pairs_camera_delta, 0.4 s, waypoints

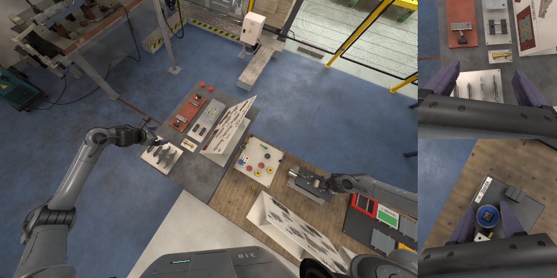R 682 262 810, 43 27 86, 13 92 -36, 45. L -256 -23 740, 38 -7 92, 69 68 -23, 94. Camera 931, 0 -36 -93

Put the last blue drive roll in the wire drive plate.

R: position x=-5 y=-7 z=-19 grip=+7 | L: position x=+0 y=+0 z=+0
